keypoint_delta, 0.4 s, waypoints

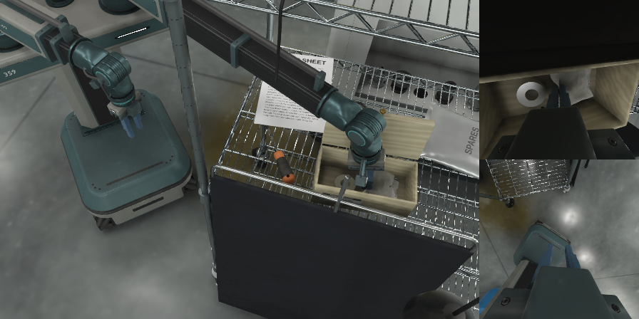R -306 990 721, 0 100 1, -56 1 -83, 24. L 312 984 536, 23 97 -4, 95 -23 -20, 2. Camera 1812, -1 85 53, 100 1 0

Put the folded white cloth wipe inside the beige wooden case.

R500500500 L501500501493502500501499499
